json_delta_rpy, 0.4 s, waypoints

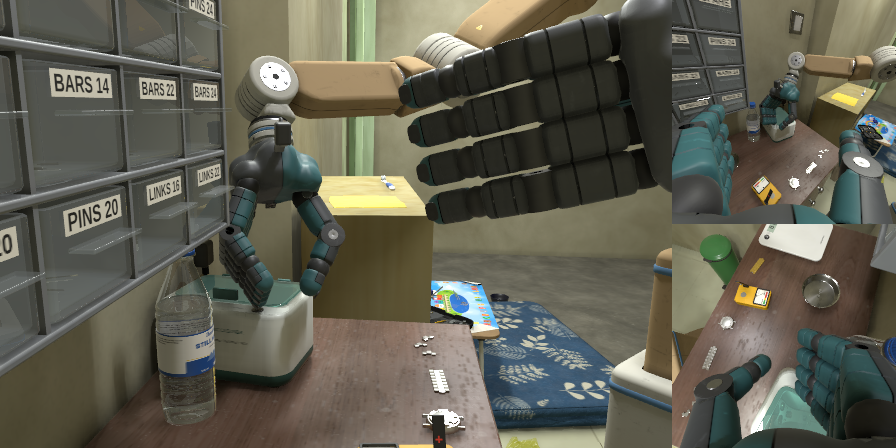R 682 -273 153, 21 47 -86, 91 -42 -1, 36, tips 0 -32 180, 43 29 183, 14 29 183, -14 29 183, -43 29 183. L 640 13 342, 6 -97 -24, -99 -9 10, 156, tips 0 97 180, 43 -93 183, 14 -93 183, -14 -93 183, -43 -93 183. Camera 1039 292 361, -60 -77 -20, -79 61 0

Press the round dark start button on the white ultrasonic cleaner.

{"right": {"position": {"x": -0.5, "y": 0.1, "z": 11.8}, "rotation": {"roll": 0.2, "pitch": 0.1, "yaw": 0.0}, "thumb": {"thumb_x": 0.0, "thumb_y": 0.4, "thumb_z": -0.2}, "index": {"index_x": 0.0, "index_y": -0.3, "index_z": 0.1}, "middle": {"middle_x": 0.0, "middle_y": -0.3, "middle_z": 0.1}, "ring": {"ring_x": 0.0, "ring_y": -0.3, "ring_z": 0.1}, "little": {"little_x": 0.0, "little_y": 0.7, "little_z": 0.6}}, "left": {"position": {"x": -0.2, "y": 0.1, "z": 0.1}, "rotation": {"roll": 0.0, "pitch": -0.1, "yaw": 0.0}}}
